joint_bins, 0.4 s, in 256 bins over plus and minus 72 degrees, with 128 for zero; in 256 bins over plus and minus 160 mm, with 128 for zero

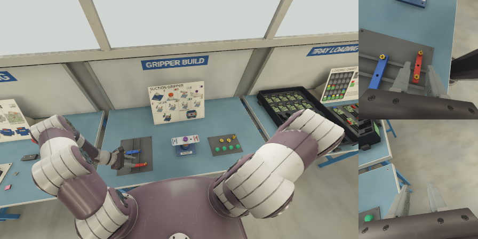R joints 62 -7 74 109 -138 35 -6, 126 -498 196, -11 -62 -78, -99 17 1, 39. L joints 34 50 35 94 61 39 1, 341 227 87, 6 -63 -78, -100 -9 0, 34. Torso joints 906. Base. Camera 15 -11 894, 60 -9 -80, -15 -99 0

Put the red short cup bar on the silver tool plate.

136 131 127 125 122 130 129 105 126 130 127 126 126 128 129 93 127 128 128 128
